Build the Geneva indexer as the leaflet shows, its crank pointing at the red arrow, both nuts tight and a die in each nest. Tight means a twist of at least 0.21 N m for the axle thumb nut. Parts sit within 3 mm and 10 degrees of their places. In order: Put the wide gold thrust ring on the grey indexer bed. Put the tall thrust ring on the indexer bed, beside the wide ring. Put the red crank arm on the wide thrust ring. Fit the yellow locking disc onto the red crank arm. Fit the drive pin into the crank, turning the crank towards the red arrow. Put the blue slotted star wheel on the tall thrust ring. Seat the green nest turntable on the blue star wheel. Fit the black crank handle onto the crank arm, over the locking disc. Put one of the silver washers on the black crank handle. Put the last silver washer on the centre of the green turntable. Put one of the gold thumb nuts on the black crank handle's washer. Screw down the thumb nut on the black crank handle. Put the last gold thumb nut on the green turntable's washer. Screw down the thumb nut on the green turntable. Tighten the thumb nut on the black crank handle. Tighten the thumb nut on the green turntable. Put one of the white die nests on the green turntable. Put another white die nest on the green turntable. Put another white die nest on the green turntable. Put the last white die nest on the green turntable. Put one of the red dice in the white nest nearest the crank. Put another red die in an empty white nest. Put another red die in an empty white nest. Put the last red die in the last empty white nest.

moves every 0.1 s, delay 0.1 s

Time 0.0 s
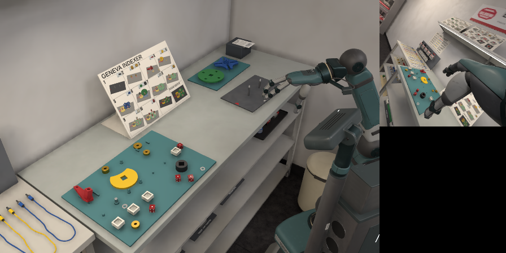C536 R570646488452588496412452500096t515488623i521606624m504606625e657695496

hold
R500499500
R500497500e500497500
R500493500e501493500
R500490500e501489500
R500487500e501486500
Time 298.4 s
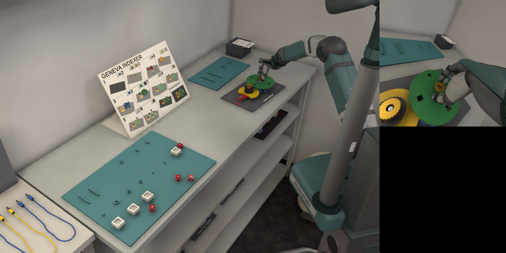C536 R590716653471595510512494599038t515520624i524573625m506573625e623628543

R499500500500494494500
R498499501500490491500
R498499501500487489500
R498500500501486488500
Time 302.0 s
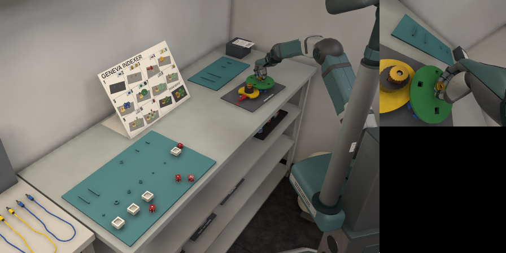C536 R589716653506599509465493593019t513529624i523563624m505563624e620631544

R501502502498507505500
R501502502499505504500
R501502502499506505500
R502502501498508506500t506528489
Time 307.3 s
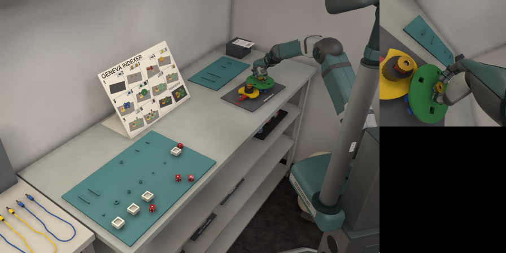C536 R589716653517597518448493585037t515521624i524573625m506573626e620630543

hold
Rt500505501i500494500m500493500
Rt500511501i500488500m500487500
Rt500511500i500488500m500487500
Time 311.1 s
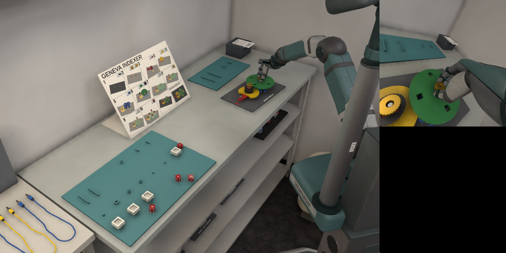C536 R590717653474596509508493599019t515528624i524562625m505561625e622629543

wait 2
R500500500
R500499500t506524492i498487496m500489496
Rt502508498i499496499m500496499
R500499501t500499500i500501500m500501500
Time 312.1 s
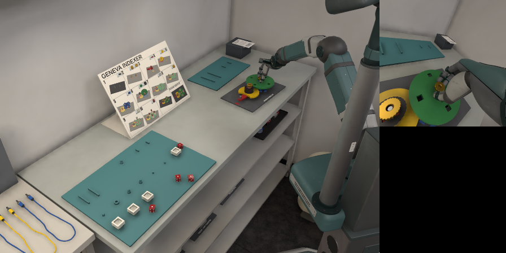C536 R590716653472595509512494599026t514525624i524566626m505565625e623628543

Rt500497500
hold
Rt500501500
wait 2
R500499500500497497500
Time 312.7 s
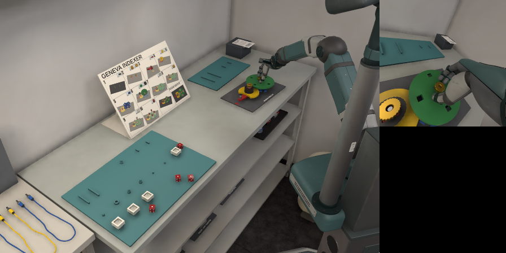C536 R590716653472595509512494599037t515520624i524573626m506573625e623628543

R499499500500494494500
R498499500500490491500
R498500500501488489500
R498500500501486488500
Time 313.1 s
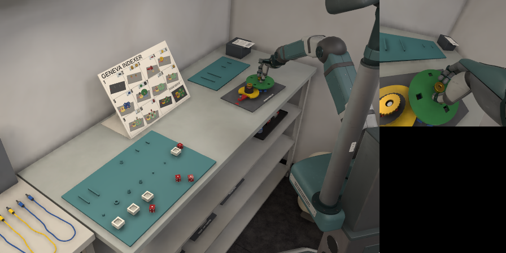C536 R590716653478597507503493600037t515521624i524573626m506573625e622629543

R498500500501486488500
R497500500501486488500
R497500500502486489500
R498500500503486489500
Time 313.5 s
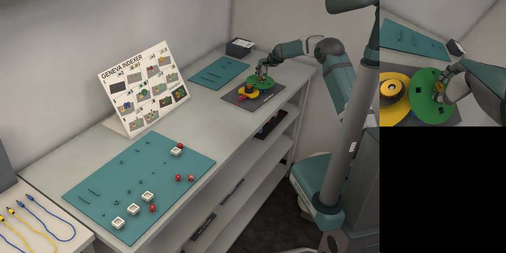C536 R589716653494600506481493598037t515521624i524573626m506573625e621630544

R498499499504486489500
R498499499505486489500
R498500499505487490500
R499500499504489492500
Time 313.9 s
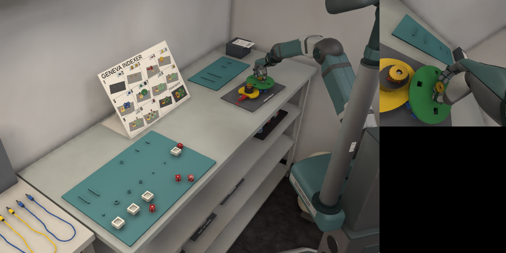C536 R589716653509599512460493591037t515521624i524573626m506573625e620630544

R499501499503492494500
R499500499502495496500
R499500499501497498500
hold
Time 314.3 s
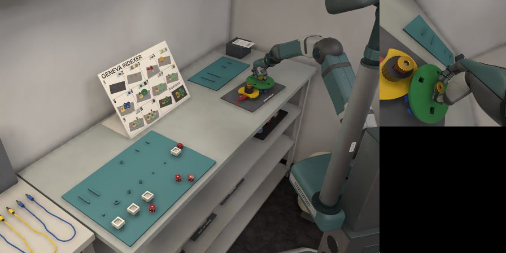C536 R589716653516597518448493585037t515521624i524573626m506573625e620630543

hold
Rt500506500i499493500m500495501
Rt500512500i499487500m500489501
Rt500512500i500487500m500488500
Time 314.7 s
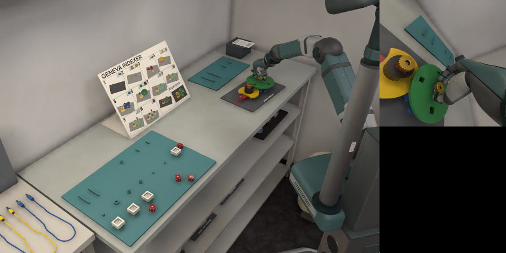C536 R589716653517597519447493585031t515524624i524569626m506570626e620630543

Rt500502500i500493499m500494499
Rt500503499
Rt501514496i498492497m500494497
Rt503526491i498487495m500489495
Rt504533487i497483494m499485493
hold
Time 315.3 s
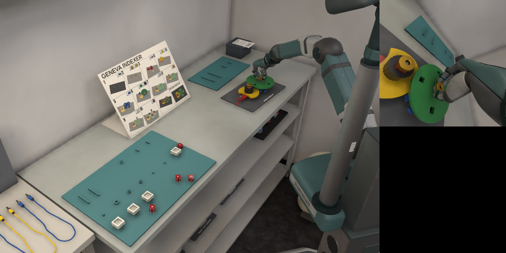C536 R589716653517597518447493585020t515528625i524562626m507563625e620630543

R500500501498503503500t503531488
R501500501497507505500
R501500501497506505500
R501501501498505504500
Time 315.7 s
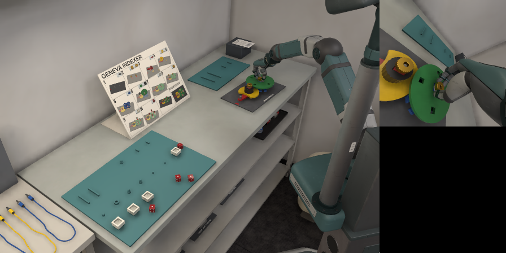C536 R589716653514598515452493587019t515528624i524562626m506562625e620630543

R501501501498506505500
R502501501498508506500t505530488m500487494
R502501501498507505500
R501501501498505503500t506529489i497485494
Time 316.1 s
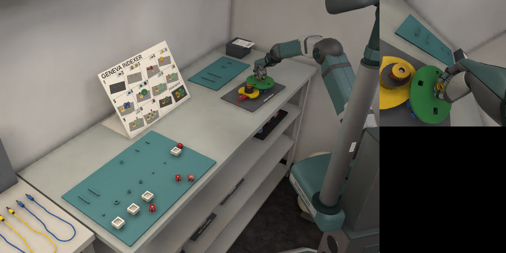C536 R589716653508599511460493592019t513528624i524561626m506563625e620630544

R502502501498506504500
R502502501498508506500m499487495
R502502501498507505500t508528490
R502502501499505504500
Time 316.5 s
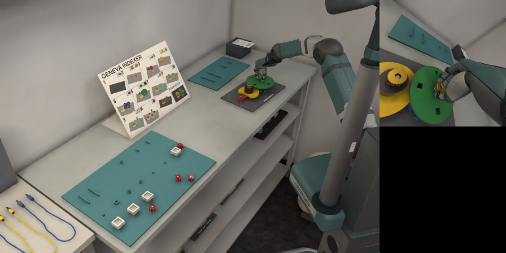C536 R589716653502600508469493595018t511529624i524561625m506563625e620631544

R502502501499506505500
R503502501498508506500
R502502501499507505500t510528490
R502502501499505504500
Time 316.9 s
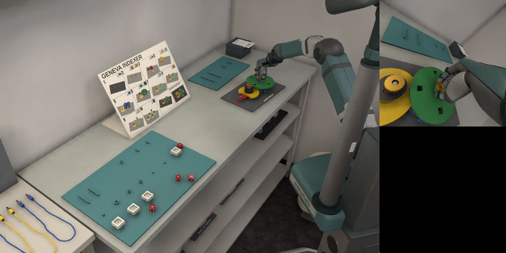C536 R589716653496600506478493597018t511529624i524561625m506563625e621631544

R503502501499507505500
R503502501499508507500t512528490
R503502501499507506500
R502502501500505504500
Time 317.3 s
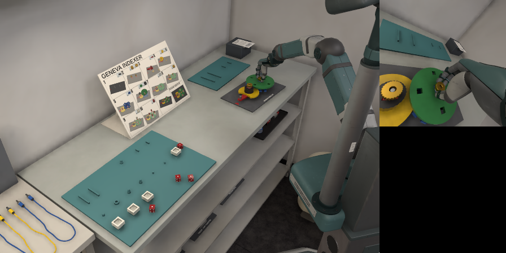C536 R589716653489599506488493599018t511529624i524561625m506563625e621630544

R502502501500507505500
R503502500500508507500t513528490
R503502500500507506500
R502502500500506505500
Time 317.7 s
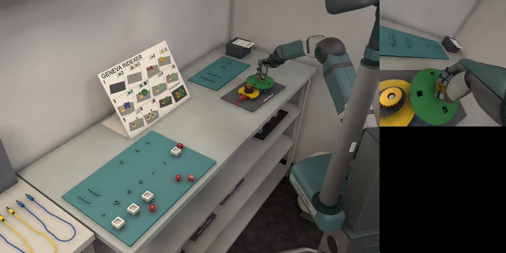C536 R589716653482598507497493600018t511529624i525561625m506563625e622629543

R502502500500507506500t514528489i496484494
R503503500500508507500
R503503500500507506500
R502502500500505505500
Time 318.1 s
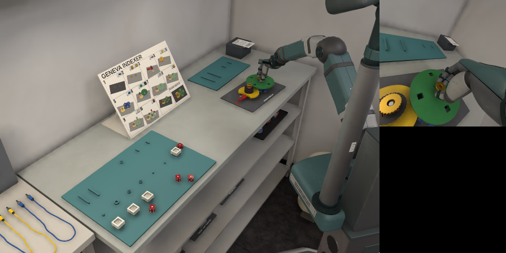C536 R589716653475596509507493600019t512529624i524562626m506563625e622629543

R502502501
Rt514529488i497483493
hold
hold
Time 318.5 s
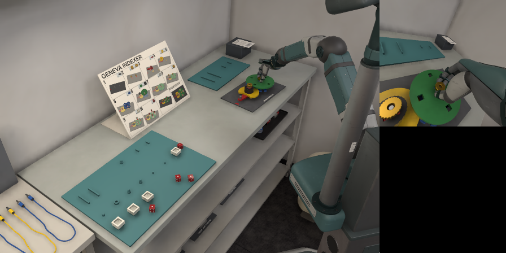C536 R589716653472595510511493599019t513529624i525561626m506563625e622628543

R501500501
R501499501t511523492i497486495m500489496
R501499501500501501500t504508499i499495499m500496499
Rt500499500i500501500m500501500
Rt500497500i500504500m500503500
Rt501496500i500505500m500505500
Rt503492500i499512499m500510500
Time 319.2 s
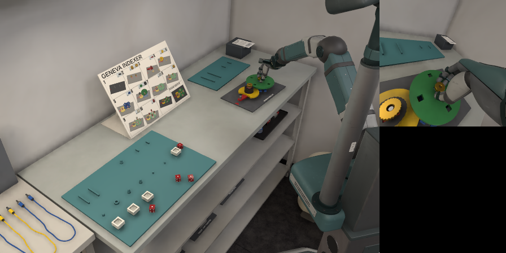C536 R589716653471595510512493599024t511526624i525564626m506565625e623628543

Rt503493500i499509499m500507500
Rt502497500i499505500
hold
hold
Rt501501500
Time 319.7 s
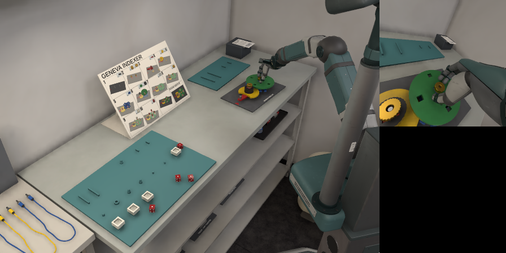C536 R589716653471595510512493599038t515520624i524573626m506573625e623628543

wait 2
R500500500500497497500
R499499500500493494500
R498499500500490491500
R498499501500488489500
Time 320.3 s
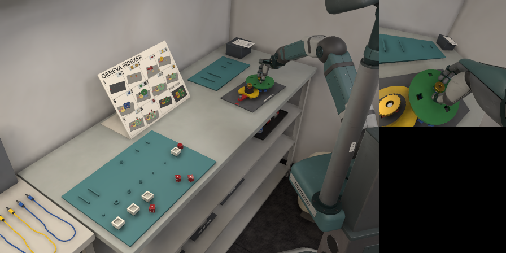C536 R589716653476597508505493600038t515520624i524573626m506573625e622628543

R498500500500487488500
R498500500501486488500
R498500500502486488500
R498500500502486489500
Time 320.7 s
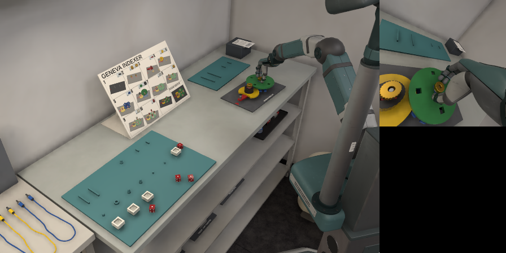C536 R589716653492600506484493598038t515520624i524573626m506573625e621630544

R498500499503486489500
R498499499504486489500
R498499499505486489500
R498500499505486490500
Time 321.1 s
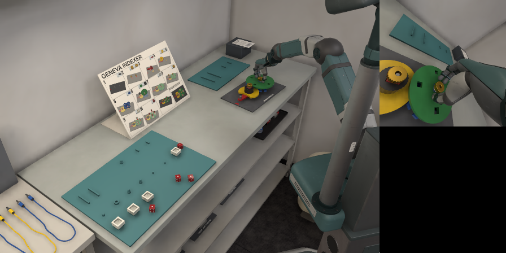C536 R589716653507599511463493592038t515520624i524573626m506573625e620630544

R498500499504489491500
R499500499503492494500
R499500499502495496500
R499501500501497498500
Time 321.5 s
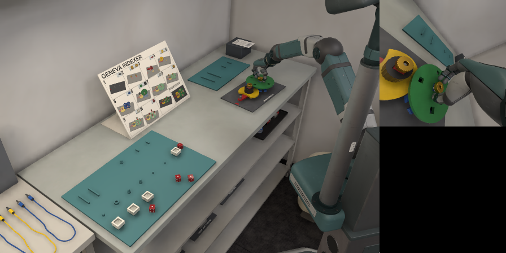C536 R589716653516597518449493585038t515520624i524573626m506573625e620630543

hold
R500500500
Rt500505501i500492500m500494500
Rt500511501i500486500m500488500
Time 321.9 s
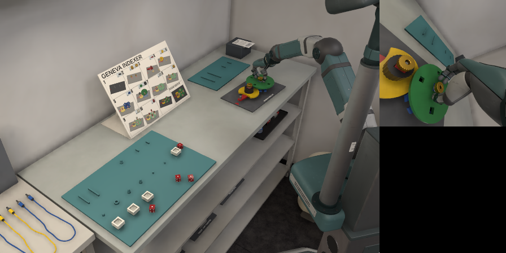C536 R589716653517597519447493584037t515521624i524573626m506573625e620630543

Rt500512500i500487499m500488500
Rt500506499m500494499
Rt500503499i499496499m500499500
Rt501515496i498492498m500495498
Rt502526491i497486495m499489495
Rt504534486i497482493m499485493
Rt504533487
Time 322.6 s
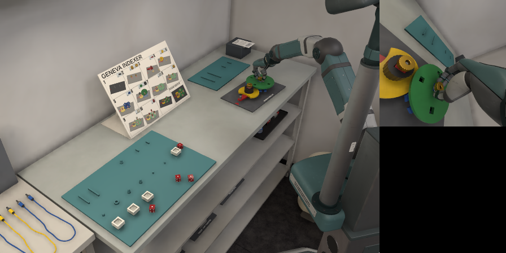C536 R589716653517597519447493585019t515528625i524562626m506562625e620630543

R501500501498504503500
R501500501497507505500
R501500501497506505500t504531488m500487494
R501500501498505504500t505529489i496485494
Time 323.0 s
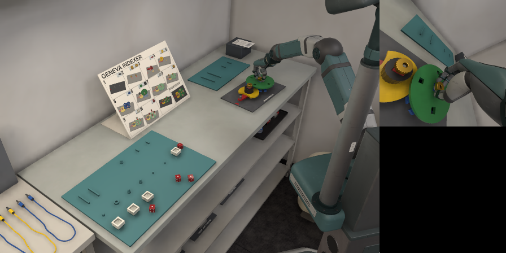C536 R589716653514598515453493588018t514528625i526561626m506562625e620630543

R501501501498506505500t506528490m500488495
R501501501497508506500t506527490i496486495
R501501501498507505500
R501501501498505504500
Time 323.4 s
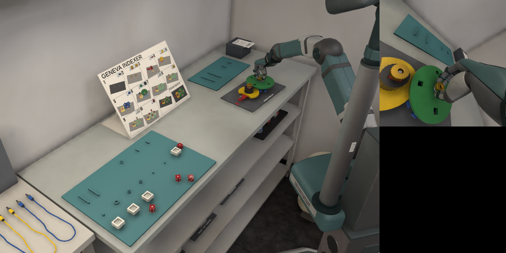C536 R589716653508599510462493592019t512528624i525561625m507563625e620631544

R502502501498506504500t508527491i497487496m499488495
R502502501498508506500t509527491
R502502500498507505500t510527491
R502502500499505504500
